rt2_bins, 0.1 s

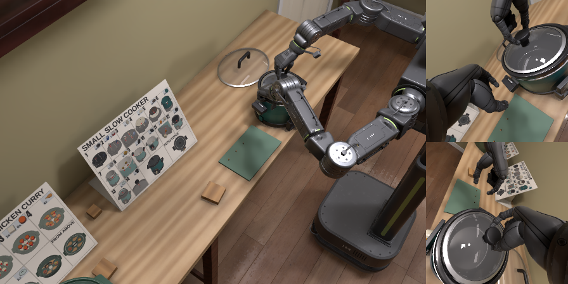R 529 186 211, 0 -1 -100, 49 87 0, 15, tips 1 20 105, 25 56 105, 5 37 58, -9 35 52, -18 34 46. L 503 331 199, 0 -1 -100, -91 42 0, 22, tips 13 -15 105, 13 -63 105, 5 -36 62, -8 -34 55, -18 -33 50. Base. Camera 31 1332 1399, 36 -49 -80, -81 -59 0

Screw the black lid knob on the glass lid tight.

0 128 128 128 128 128 128 247 129 128 128 127 128 128 128 128 128 128 128 128 128 128 128 128 128 128 128 128 128 185 128 128 128 128 128 128 128 128 128 128 128 128 128 128 128 128 128 128
